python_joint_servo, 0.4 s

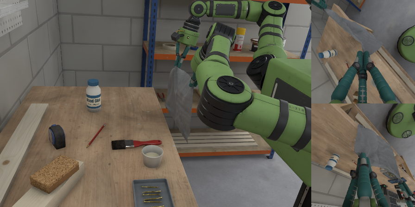R joints 43 132 -42 111 125 -75 95, 281 -507 221, 23 4 -97, -94 25 -21, 4. L joints 97 -18 -72 94 -100 74 2, 278 -295 222, 6 -58 -81, -92 28 -27, 4. Torso joints 713. Camera 558 530 538, -17 -89 -43, -99 15 7
right.servo_j([0.755, 2.302, -0.740, 1.944, 2.176, -1.302, 1.663])
right.gripper.move(0.004)
left.servo_j([1.687, -0.316, -1.262, 1.632, -1.743, 1.292, 0.034])
left.gripper.move(0.004)
torso.move(0.713)

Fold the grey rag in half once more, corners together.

right.servo_j([0.580, 2.131, -0.697, 1.928, 2.020, -1.178, 1.794])
right.gripper.move(0.001)
left.servo_j([1.604, -0.284, -1.404, 1.574, -1.835, 1.209, -0.058])
left.gripper.move(0.000)
